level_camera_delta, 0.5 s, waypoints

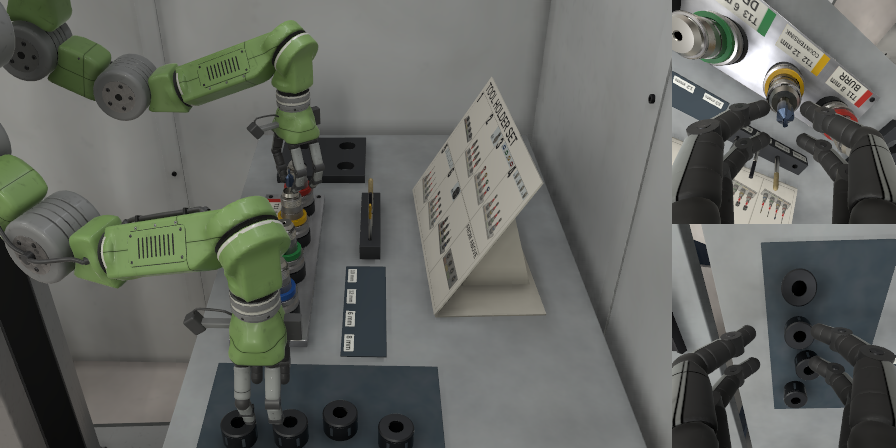R -109 695 646, 0 100 0, 5 0 100, 52, tips 18 -34 147, 18 34 147, -18 34 147, -18 -34 147. L -88 662 1151, 0 100 0, -50 0 87, 28, tips 18 22 146, 18 -21 146, -18 -22 147, -18 21 146. Base. Camera 812, -1 55 83, 100 3 0

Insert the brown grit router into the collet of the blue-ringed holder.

R500499499500501501501t500500500i500500500m500500500r500499500 L502446500500500500493t500499500i500502500m500504499r500498500 B500500500
